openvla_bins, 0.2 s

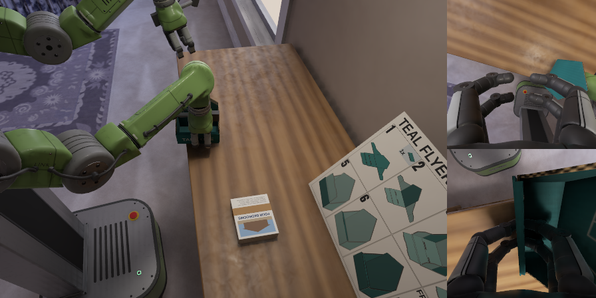R -66 -27 850, -1 55 84, -1 -84 55, 3, tips 18 -9 143, 18 9 142, -18 10 142, -18 -9 143. L -123 -298 821, 19 56 80, 43 69 -58, 23, tips 19 19 130, 18 -19 130, -18 -19 131, -18 19 130. Base. Camera 1406, 1 -63 -78

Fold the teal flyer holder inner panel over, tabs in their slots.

134 129 126 127 140 144 0 128 128 128 128 128 128 128 128 128 128 128 128 128 128 128 128 128 128 46 128 128 128 128 128 128 128 128 128 128 128 128 128 128 128
